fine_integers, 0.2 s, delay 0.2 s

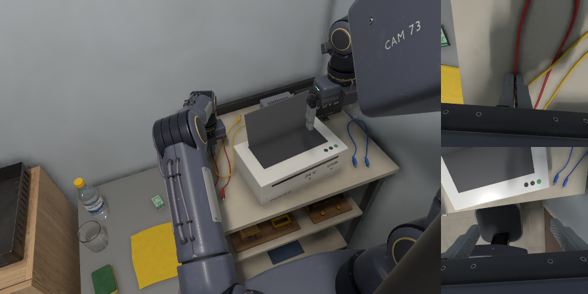R 402 -192 288, 0 0 -100, 0 -100 0, 110. L 637 86 21, 0 0 -100, 7 -100 0, 3. Base. Camera -79 183 825, 67 -12 -74, -27 -96 -9
40234,-19191,28808,-31410,9,30,11000,63705,8609,2068,31389,1135,37,259,0,0,0

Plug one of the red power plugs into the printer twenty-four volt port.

40229,-19203,28809,-31414,9,12,11000,62869,8931,6147,31389,1138,47,429,0,0,0
